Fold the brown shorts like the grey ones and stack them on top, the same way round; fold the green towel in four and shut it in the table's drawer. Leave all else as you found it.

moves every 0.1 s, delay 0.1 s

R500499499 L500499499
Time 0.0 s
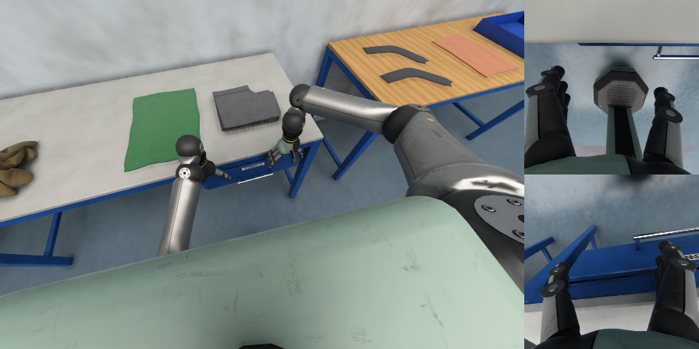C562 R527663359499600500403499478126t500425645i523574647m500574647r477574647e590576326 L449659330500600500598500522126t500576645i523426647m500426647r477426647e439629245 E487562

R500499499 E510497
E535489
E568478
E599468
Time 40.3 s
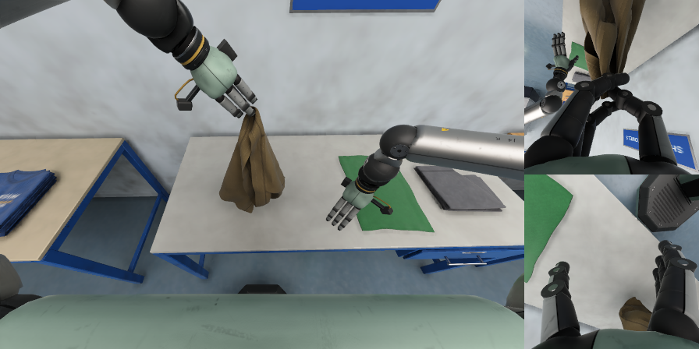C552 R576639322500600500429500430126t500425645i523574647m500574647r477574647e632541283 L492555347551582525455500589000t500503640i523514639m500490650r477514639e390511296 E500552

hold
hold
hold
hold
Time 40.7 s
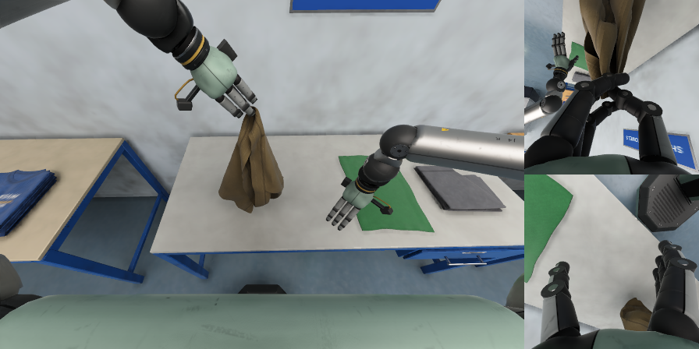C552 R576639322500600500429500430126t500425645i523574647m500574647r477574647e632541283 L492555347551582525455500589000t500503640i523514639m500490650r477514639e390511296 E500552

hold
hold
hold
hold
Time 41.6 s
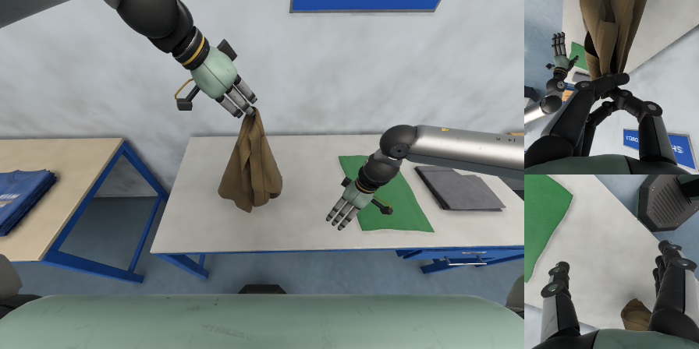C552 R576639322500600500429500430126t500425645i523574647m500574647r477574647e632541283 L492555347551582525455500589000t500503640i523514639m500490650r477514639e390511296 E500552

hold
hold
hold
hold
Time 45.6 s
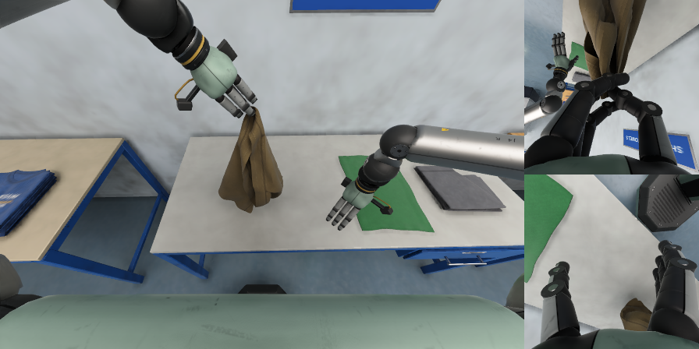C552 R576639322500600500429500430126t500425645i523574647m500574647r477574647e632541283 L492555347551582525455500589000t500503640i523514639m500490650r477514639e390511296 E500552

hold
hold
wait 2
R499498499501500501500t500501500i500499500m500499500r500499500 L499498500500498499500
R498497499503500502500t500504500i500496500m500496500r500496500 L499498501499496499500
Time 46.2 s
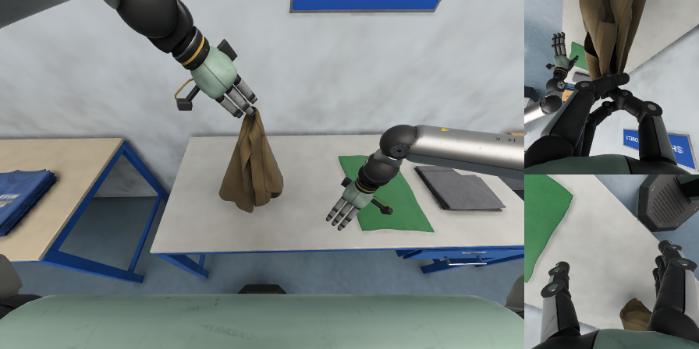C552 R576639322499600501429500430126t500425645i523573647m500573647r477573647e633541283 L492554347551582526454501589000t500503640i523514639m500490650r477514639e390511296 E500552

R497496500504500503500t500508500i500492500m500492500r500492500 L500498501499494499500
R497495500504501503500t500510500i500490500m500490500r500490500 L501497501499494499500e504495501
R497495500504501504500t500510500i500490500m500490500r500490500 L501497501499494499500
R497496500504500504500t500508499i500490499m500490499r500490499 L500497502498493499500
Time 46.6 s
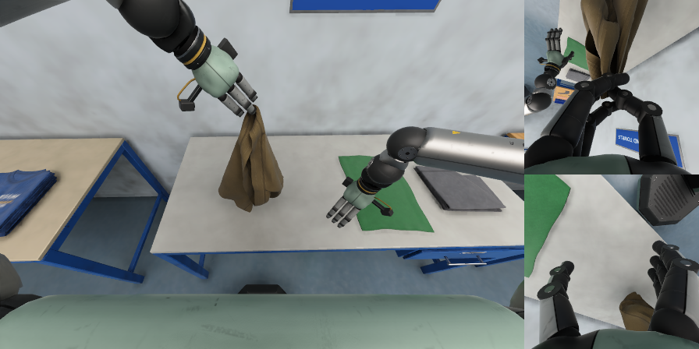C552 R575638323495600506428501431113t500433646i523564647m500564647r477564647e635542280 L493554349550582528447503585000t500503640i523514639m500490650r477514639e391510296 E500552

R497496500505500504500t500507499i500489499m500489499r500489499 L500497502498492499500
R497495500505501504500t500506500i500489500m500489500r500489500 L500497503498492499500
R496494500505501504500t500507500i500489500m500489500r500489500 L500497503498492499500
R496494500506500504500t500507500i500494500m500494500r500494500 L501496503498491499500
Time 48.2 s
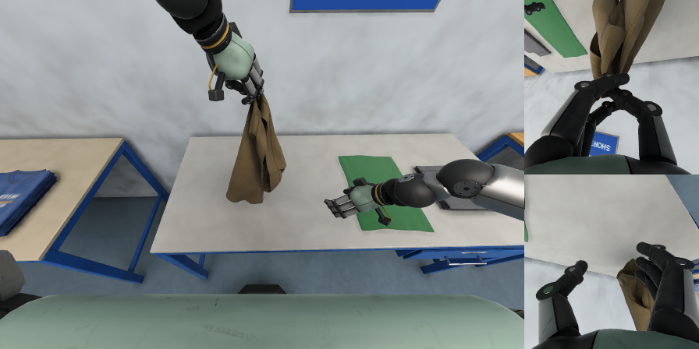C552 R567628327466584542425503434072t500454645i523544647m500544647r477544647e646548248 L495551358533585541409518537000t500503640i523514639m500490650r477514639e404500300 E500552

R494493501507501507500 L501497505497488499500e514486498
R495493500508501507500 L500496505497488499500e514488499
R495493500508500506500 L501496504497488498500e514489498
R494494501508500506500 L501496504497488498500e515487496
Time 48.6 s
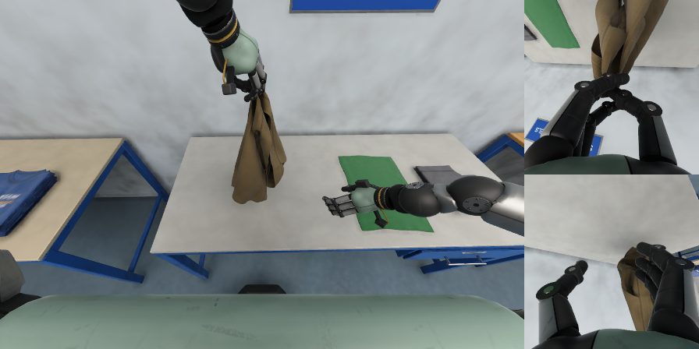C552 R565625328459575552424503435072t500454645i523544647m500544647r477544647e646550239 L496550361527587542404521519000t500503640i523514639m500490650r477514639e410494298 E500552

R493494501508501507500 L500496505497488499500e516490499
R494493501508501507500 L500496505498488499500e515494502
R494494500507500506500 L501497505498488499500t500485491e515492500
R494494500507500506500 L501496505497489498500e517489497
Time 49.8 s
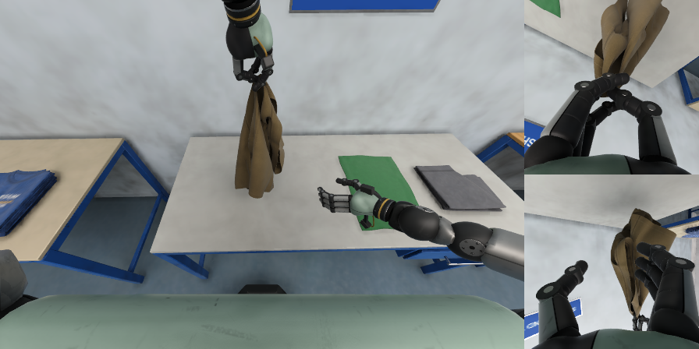C552 R558618331445542572421501439072t500454645i523544647m500544647r477544647e646551232 L498547369510591540409525466000t500502639i523514639m500490650r477514639e430484295 E500552

R495494500506500505500 L500496503498491499500e516497500
R495495500506500504500 L500497503498492499500e516498500
R495496500505501504500 L500497503498492499500e516497499
R496496500505501504500 L500497503498492499500
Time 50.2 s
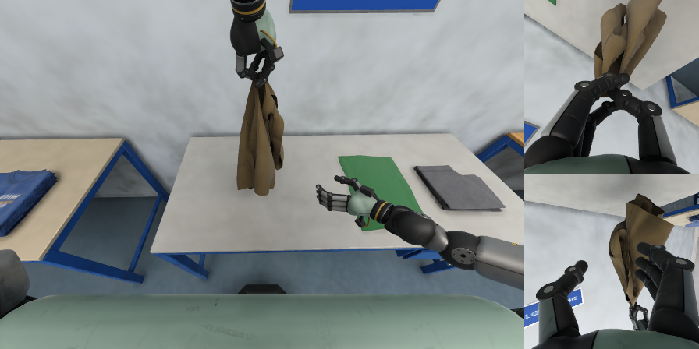C552 R557616332443532575420501439072t500454645i523544647m500544647r477544647e646552235 L498546372506592538415525454000t500502639i523514639m500490650r477514639e436482295 E500552

R496495501505500504500 L500497503498492499500
R496496500505500504500 L500497502498493499500e514501501
R496496500505501504500 L500497502499494499500
R496496499504501503500 L499497502499494499500e513499498
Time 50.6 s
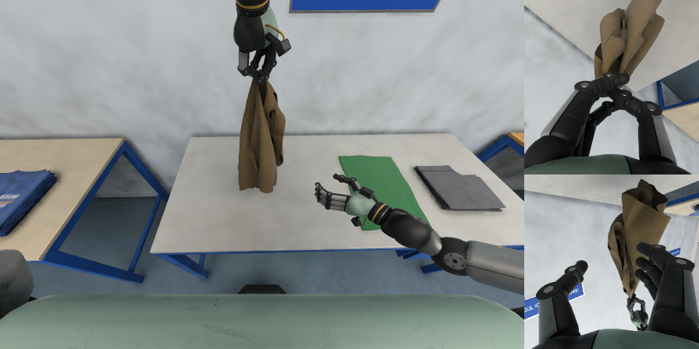C552 R555614333442523578420500440072t500454645i523544647m500544647r477544647e646553239 L499545373503593536421524444000t500502639i523514639m500490650r477514639e441482295 E500552

R496497499503500503500 L499498501499494499500
R496497500503500503500 L499497500499495499500e513498498
L499498499499497500500
hold
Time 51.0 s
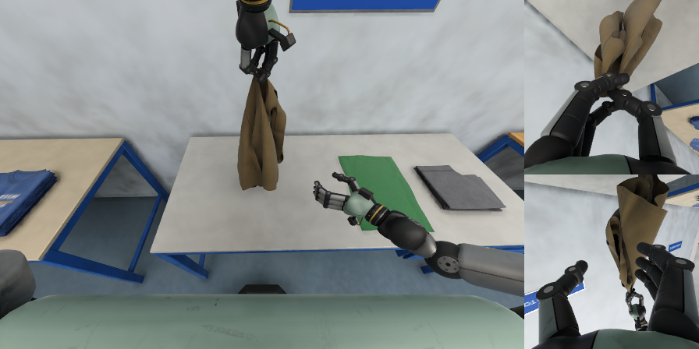C552 R555613333441518579420500440072t500454645i523544647m500544647r477544647e646554242 L499545374502594534425524438000t500502639i523514639m500490650r477514639e445481294 E500552

R499498498501500500500
hold
hold
hold
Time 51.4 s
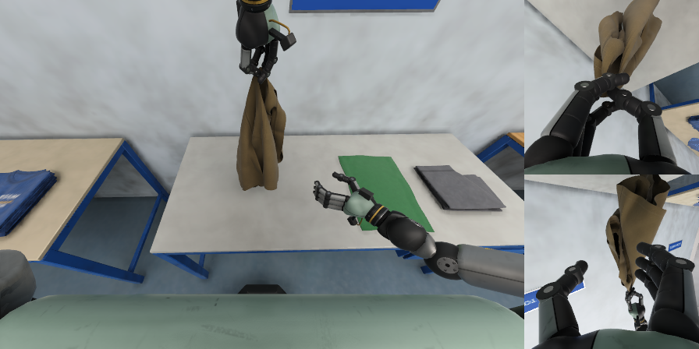C552 R555613333441517579420500440072t500454645i523544647m500544647r477544647e646554242 L499545374501594534425524438000t500502639i523514639m500490650r477514639e446481294 E500552

hold
hold
hold
hold
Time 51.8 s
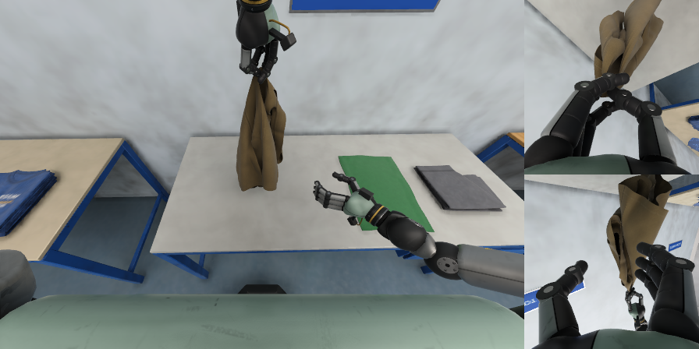C552 R555613333441517579420500440072t500454645i523544647m500544647r477544647e646554242 L499545374501594534425524438000t500502639i523514639m500490650r477514639e446481294 E500552

hold
hold
hold
hold
hold
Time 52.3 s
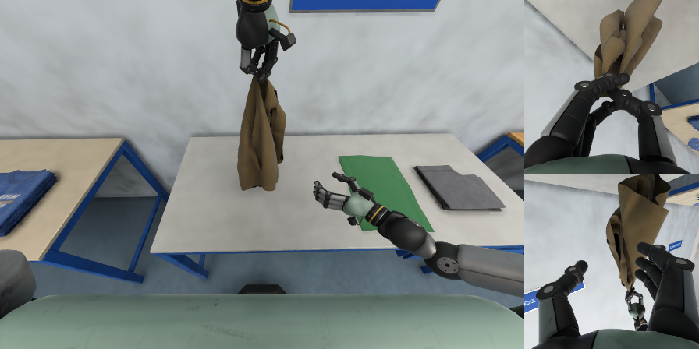C552 R555613333441517579420500440072t500454645i523544647m500544647r477544647e646554242 L499545374501594534425524438000t500502639i523514639m500490650r477514639e446481294 E500552

hold
hold
hold
hold
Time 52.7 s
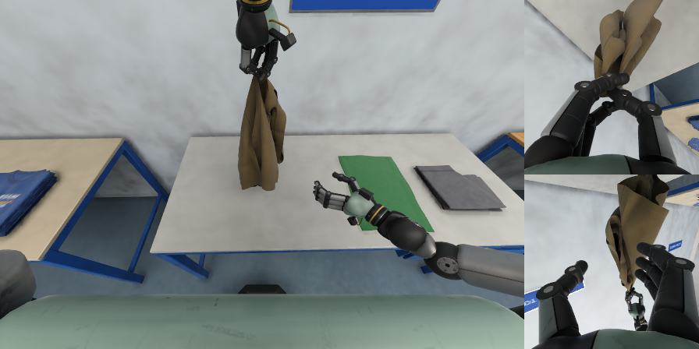C552 R555613333441517579420500440072t500454645i523544647m500544647r477544647e646554242 L499545374501594534425524438000t500502639i523514639m500490650r477514639e446481294 E500552

hold
hold
hold
hold
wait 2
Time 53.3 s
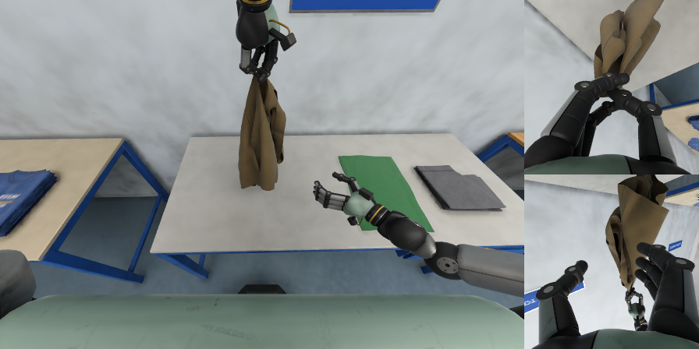C552 R555613333441517579420500440072t500454645i523544647m500544647r477544647e646554242 L499545374501594534425524438000t500502639i523514639m500490650r477514639e446481294 E500552

hold
hold
hold
hold
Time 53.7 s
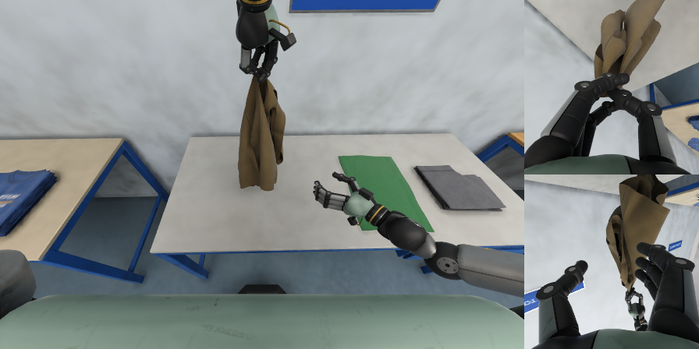C552 R555613333441517579420500440072t500454645i523544647m500544647r477544647e646554242 L499545374501594534425524438000t500502639i523514639m500490650r477514639e446481294 E500552

hold
hold
hold
hold
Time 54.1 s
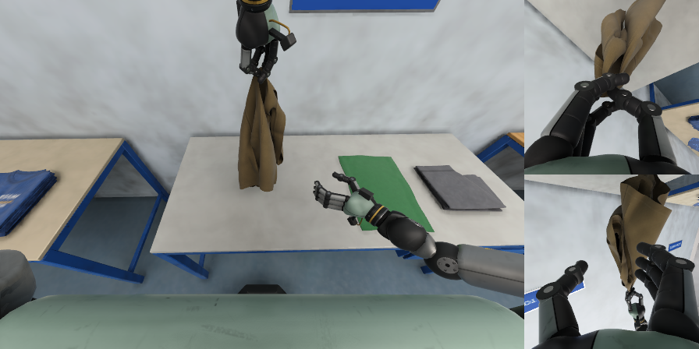C552 R555613333441517579420500440072t500454645i523544647m500544647r477544647e646554242 L499545374501594534425524438000t500502639i523514639m500490650r477514639e446481294 E500552

hold
hold
hold
hold
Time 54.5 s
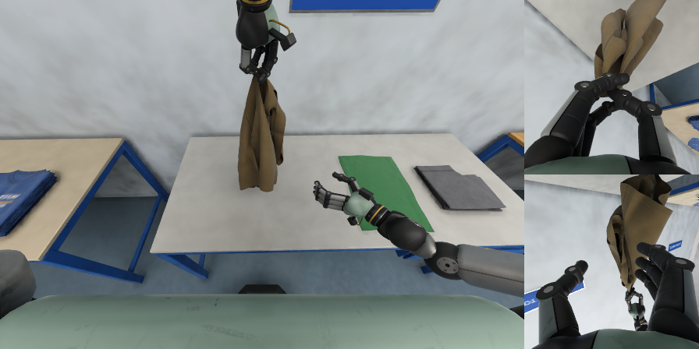C552 R555613333441517579420500440072t500454645i523544647m500544647r477544647e646554242 L499545374501594534425524438000t500502639i523514639m500490650r477514639e446481294 E500552

hold
hold
hold
hold
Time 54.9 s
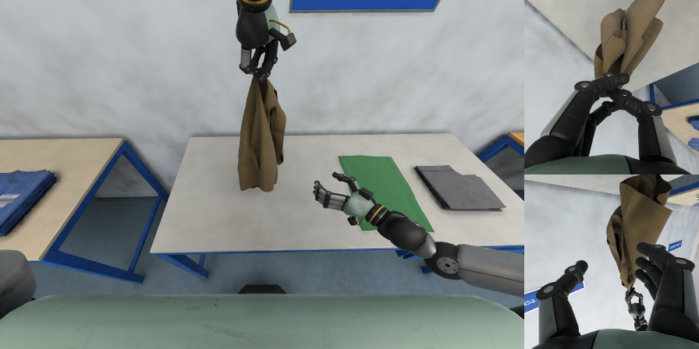C552 R555613333441517579420500440072t500454645i523544647m500544647r477544647e646554242 L499545374501594534425524438000t500502639i523514639m500490650r477514639e446481294 E500552

hold
hold
hold
hold
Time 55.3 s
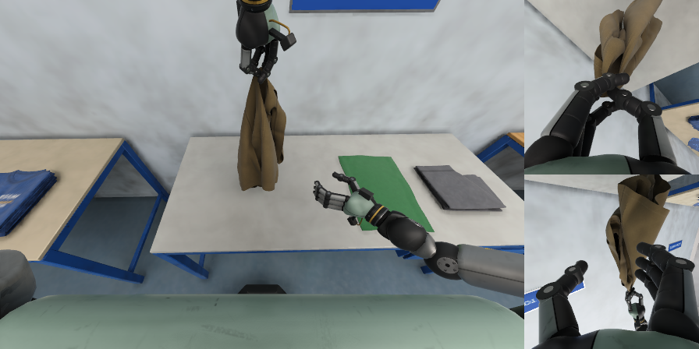C552 R555613333441517579420500440072t500454645i523544647m500544647r477544647e646554242 L499545374501594534425524438000t500502639i523514639m500490650r477514639e446481294 E500552

hold
hold
hold
hold
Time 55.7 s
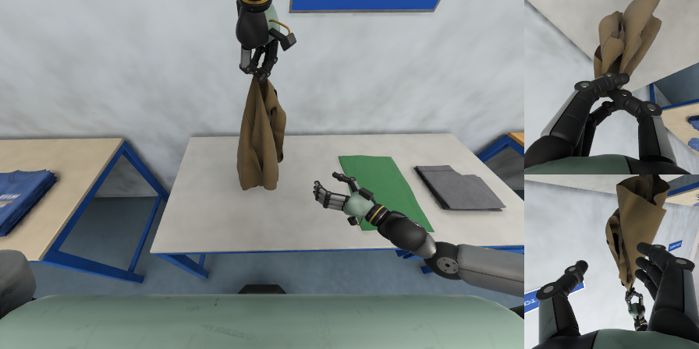C552 R555613333441517579420500440072t500454645i523544647m500544647r477544647e646554242 L499545374501594534425524438000t500502639i523514639m500490650r477514639e446481294 E500552

hold
hold
hold
hold
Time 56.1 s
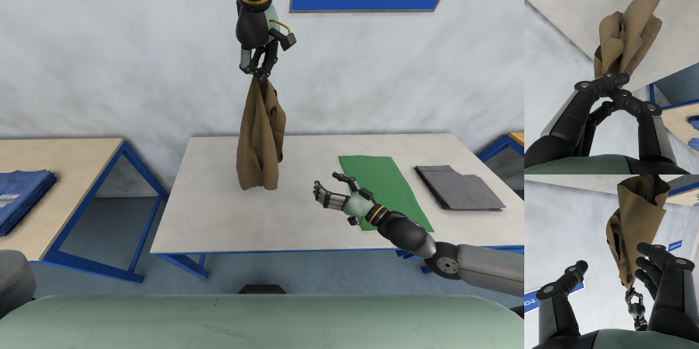C552 R555613333441517579420500440072t500454645i523544647m500544647r477544647e646554242 L499545374501594534425524438000t500502639i523514639m500490650r477514639e446481294 E500552

hold
hold
hold
hold
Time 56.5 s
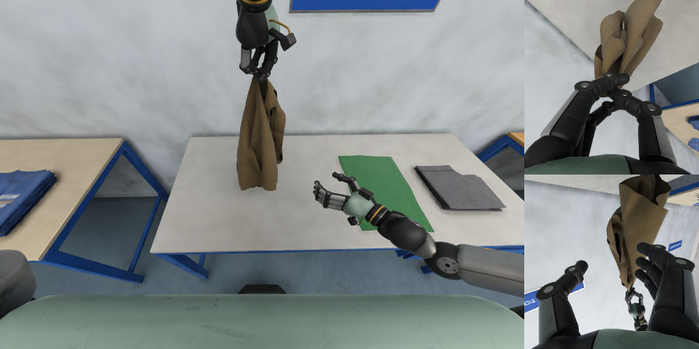C552 R555613333441517579420500440072t500454645i523544647m500544647r477544647e646554242 L499545374501594534425524438000t500502639i523514639m500490650r477514639e446481294 E500552

hold
hold
hold
hold
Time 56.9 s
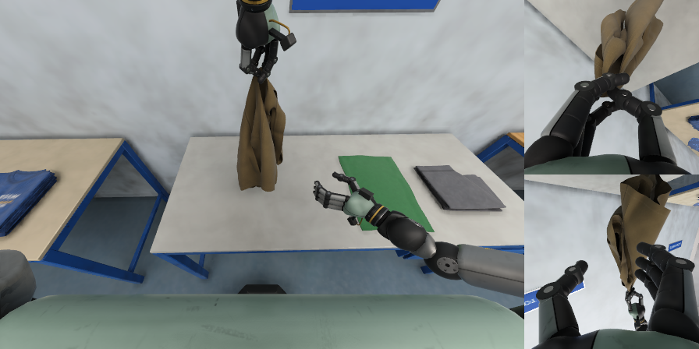C552 R555613333441517579420500440072t500454645i523544647m500544647r477544647e646554242 L499545374501594534425524438000t500502639i523514639m500490650r477514639e446481294 E500552

hold
hold
hold
hold
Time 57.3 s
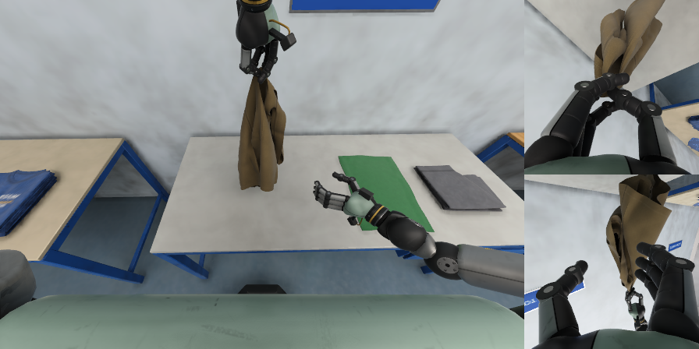C552 R555613333441517579420500440072t500454645i523544647m500544647r477544647e646554242 L499545374501594534425524438000t500502639i523514639m500490650r477514639e446481294 E500552

hold
hold
hold
hold
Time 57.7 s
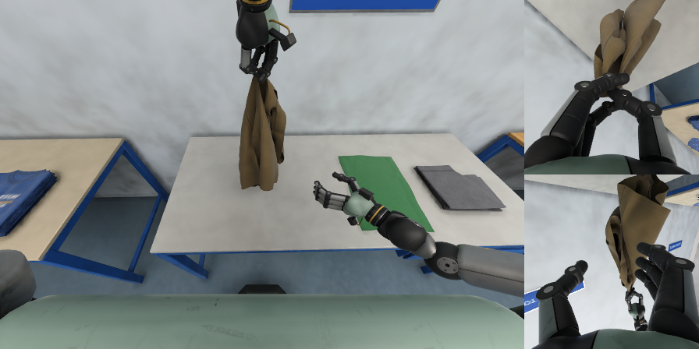C552 R555613333441517579420500440072t500454645i523544647m500544647r477544647e646554242 L499545374501594534425524438000t500502639i523514639m500490650r477514639e446481294 E500552

hold
hold
hold
hold
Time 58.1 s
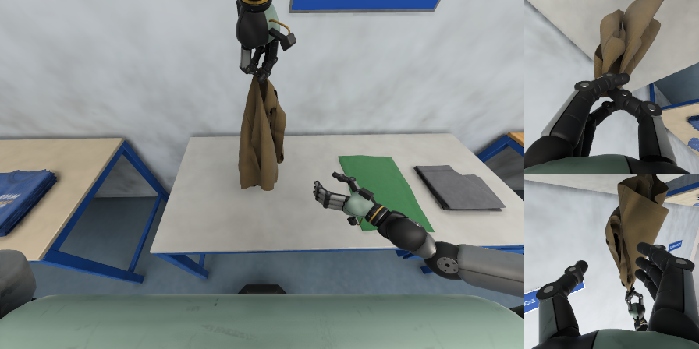C552 R555613333441517579420500440072t500454645i523544647m500544647r477544647e646554242 L499545374501594534425524438000t500502639i523514639m500490650r477514639e446481294 E500552

hold
hold
hold
hold
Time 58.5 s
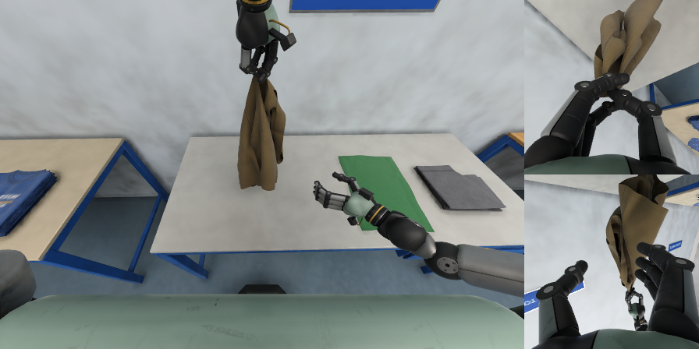C552 R555613333441517579420500440072t500454645i523544647m500544647r477544647e646554242 L499545374501594534425524438000t500502639i523514639m500490650r477514639e446481294 E500552

hold
hold
hold
hold
hold
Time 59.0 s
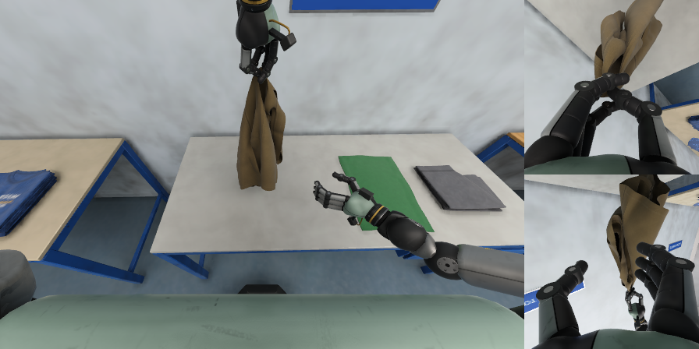C552 R555613333441517579420500440072t500454645i523544647m500544647r477544647e646554242 L499545374501594534425524438000t500502639i523514639m500490650r477514639e446481294 E500552

hold
hold
hold
hold
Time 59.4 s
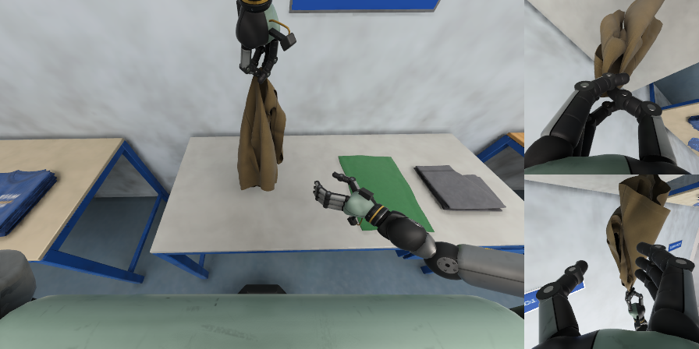C552 R555613333441517579420500440072t500454645i523544647m500544647r477544647e646554242 L499545374501594534425524438000t500502639i523514639m500490650r477514639e446481294 E500552

hold
hold
hold
hold
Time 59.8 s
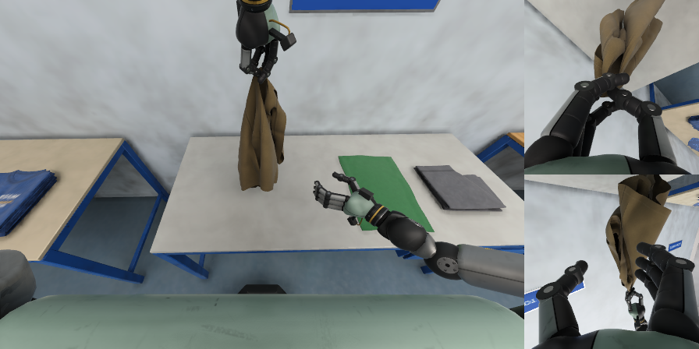C552 R555613333441517579420500440072t500454645i523544647m500544647r477544647e646554242 L499545374501594534425524438000t500502639i523514639m500490650r477514639e446481294 E500552

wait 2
R495499505500499500500t500502500i500498500m500498500r500498500
R491498511500498500500t500506500i500494500m500494500r500494500
R489497515501497501500t500509500i500491500m500491500r500491500
R489496518501497501500t500511500i500490500m500490500r500489500e497505517
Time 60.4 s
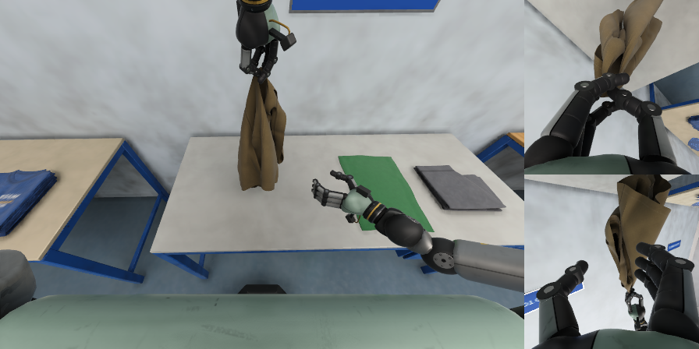C552 R553612336440517578421500439069t500456645i523542647m500542647r477543647e645554245 L499545374501594534425524438000t500502639i523514639m500490650r477514639e446481294 E500552

R487495520501497501500i500496500m500496500r500496500
R486496521501497501500t500501500 L499498498
R485495524502496501500t500501500i500498500m500498500r500498500
R484496524502496501500t500504500
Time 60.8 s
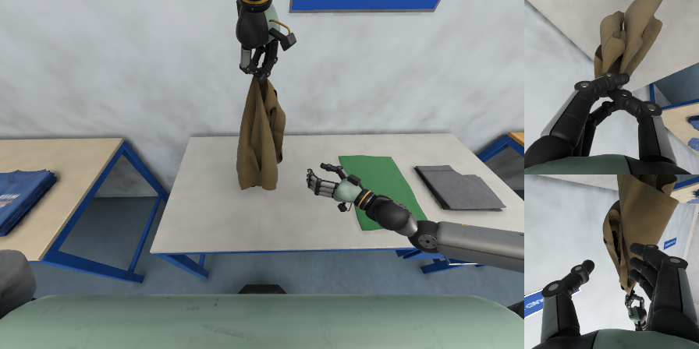C552 R547611346435514575424499435053t500464645i523535647m500535647r477535647e643557257 L499545374501594534425524438000t500502639i523514639m500490650r477514639e446481294 E500552

R483495524501496501500t500515497i500492499m500492499r500492499
R484495524501496501500t500502500i500498500m500498500r500498500
R485495523501496501500
R485496522501496501500
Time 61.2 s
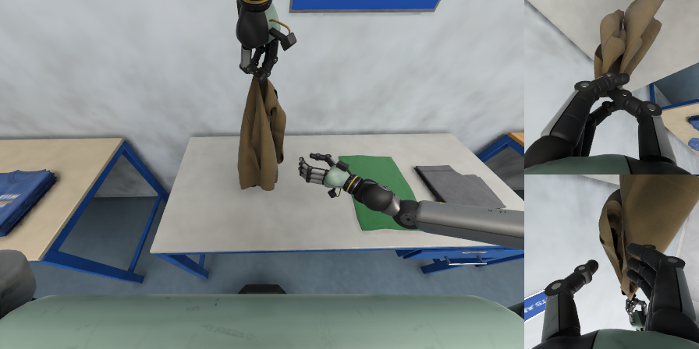C552 R540609357430511571429499430041t500471644i523530646m500530646r477530646e639559268 L499545374501594534425524438000t500502639i523514639m500490650r477514639e446481293 E500552

R486496520501496501500
R488496518501497500500
R490496516501498500500
R491497512501498500500
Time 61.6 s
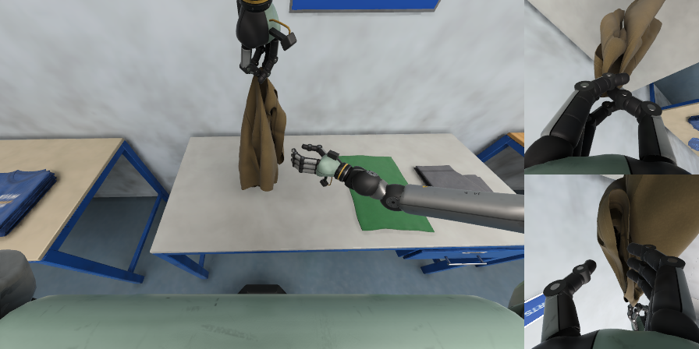C552 R535608365427510567432500426046t500467645i523531647m500531647r477531647e636559274 L499545374501594534425524438000t500502639i523514639m500490650r477514639e446481293 E500552

R494498506
hold
hold
hold
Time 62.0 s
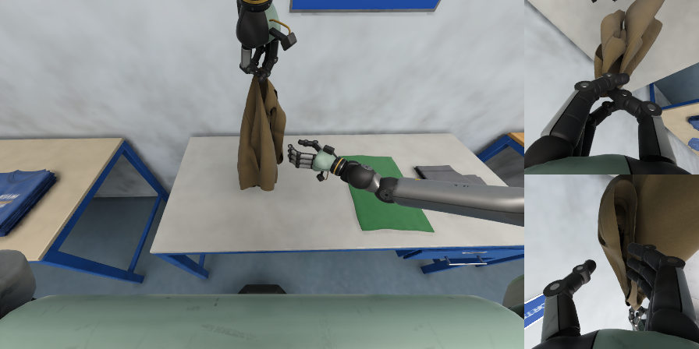C552 R533608369425509566434500425046t500467645i523531647m500531647r477531647e634560278 L499545374501594534425524438000t500502639i523514639m500490650r477514639e446481293 E500552

hold
hold
hold
hold
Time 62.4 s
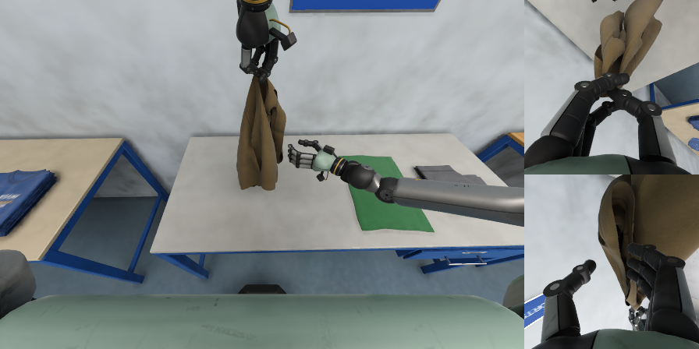C552 R533608369426509566434500425046t500467645i523531647m500531647r477531647e634560278 L499545374501594534425524438000t500502639i523514639m500490650r477514639e446481293 E500552

hold
hold
hold
hold
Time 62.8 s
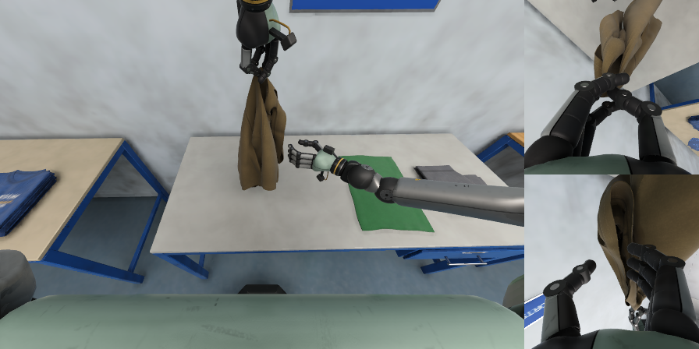C552 R533608369426509566434500425046t500467645i523531647m500531647r477531647e634560278 L499545374501594534425524438000t500502639i523514639m500490650r477514639e446481293 E500552

hold
hold
hold
hold
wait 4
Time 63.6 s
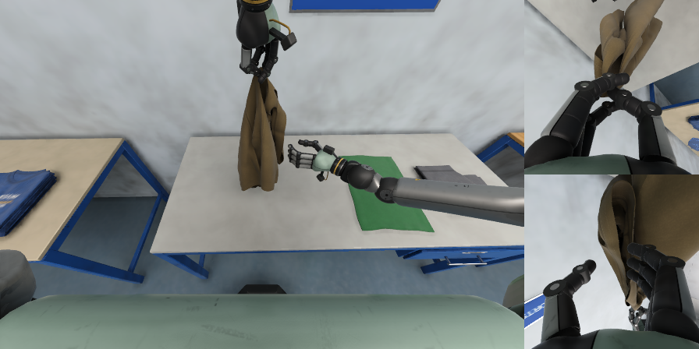C552 R533608369426509566434500425046t500467645i523531647m500531647r477531647e634560278 L499545374501594534425524438000t500502639i523514639m500490650r477514639e446481293 E500552

hold
hold
hold
hold
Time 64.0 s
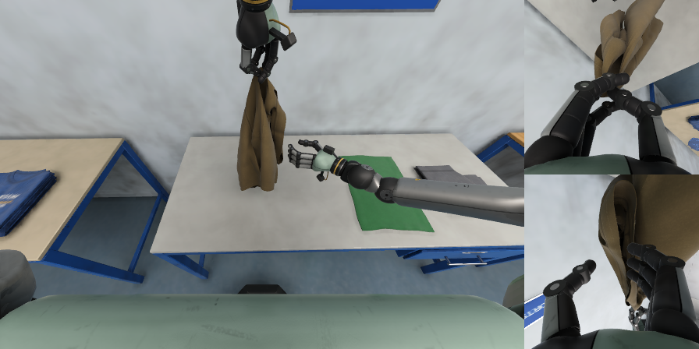C552 R533608369426509566434500425046t500467645i523531647m500531647r477531647e634560278 L499545374501594534425524438000t500502639i523514639m500490650r477514639e446481293 E500552

hold
hold
hold
hold
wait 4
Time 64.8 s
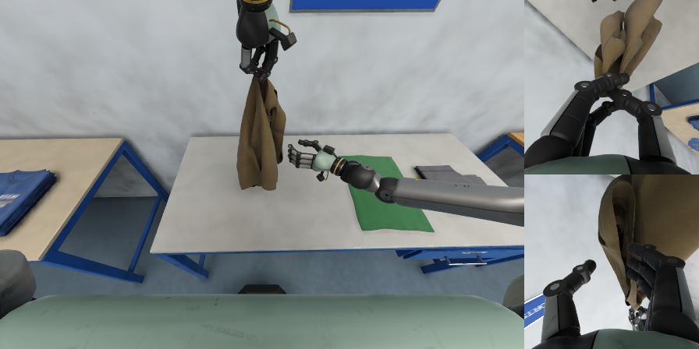C552 R533608369426509566434500425046t500467645i523531647m500531647r477531647e634560278 L499545374501594534425524438000t500502639i523514639m500490650r477514639e446481293 E500552

hold
hold
hold
R497499500
R494500503e495499509
